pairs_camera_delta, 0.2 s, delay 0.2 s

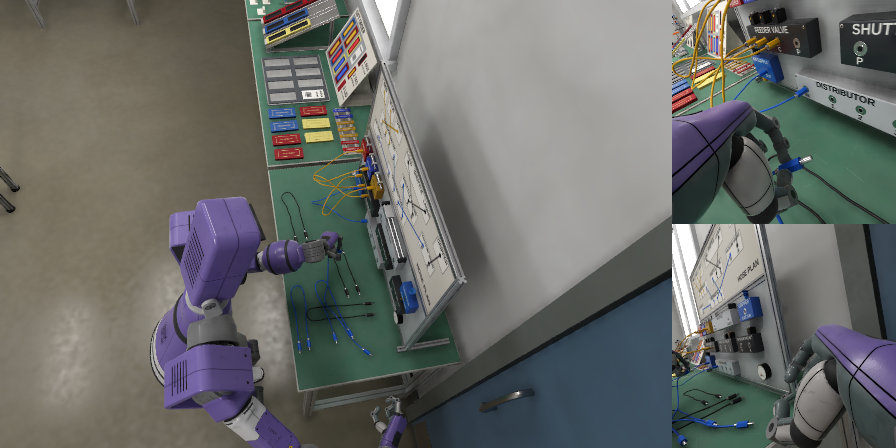R 145 562 1382, -30 -46 84, 76 -65 -8, 12, tips 18 28 106, 18 66 108, 6 43 74, -10 40 66. L 3 105 1685, 23 52 82, -20 85 -48, 0, tips 18 -35 107, 23 -55 108, 7 -45 63, -10 -43 56. Base. Camera 1576, 8 -52 -85

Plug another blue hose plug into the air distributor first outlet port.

R: position x=+0 y=+0 z=+0 grip=+1 thumb thumb_x=+0 thumb_y=+0 thumb_z=+0 middle middle_x=+0 middle_y=+0 middle_z=-1 ring ring_x=+0 ring_y=+0 ring_z=-1 | L: position x=+44 y=-38 z=+51 rotation rx=+1.4 ry=-7.0 rz=-13.7 grip=-1 thumb thumb_x=+1 thumb_y=-11 thumb_z=-5 index index_x=-2 index_y=+11 index_z=-7 middle middle_x=+0 middle_y=+0 middle_z=+1 ring ring_x=+0 ring_y=+0 ring_z=+0
